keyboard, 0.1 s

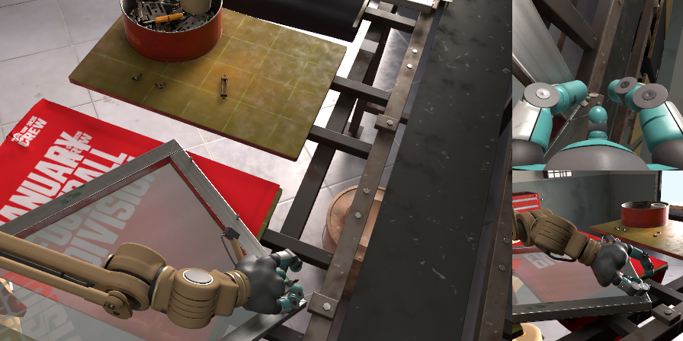R 114 943 439, 74 52 42, 67 -64 -39, 28, tips 0 -23 118, 21 12 119, -22 13 119. Camera 1001, 5 81 58, 100 -6 0

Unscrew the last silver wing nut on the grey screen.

> a2 r3 s1 z3
